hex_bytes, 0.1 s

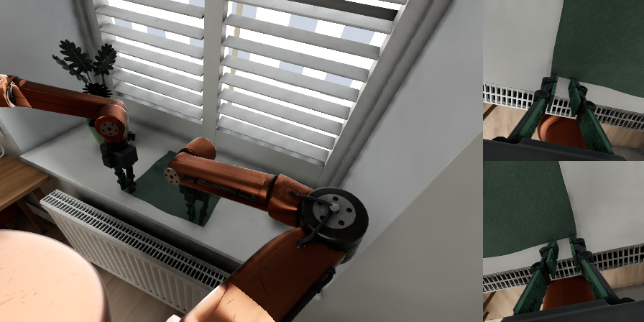R -66 650 447, -1 100 -3, 94 0 -35, 22. L -331 650 554, -1 100 -3, 91 0 -41, 22. Camera 693, 9 65 76, 99 -13 0

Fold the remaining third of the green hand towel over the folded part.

7F580283180C8017F3D667FA7FD82B800800800D67
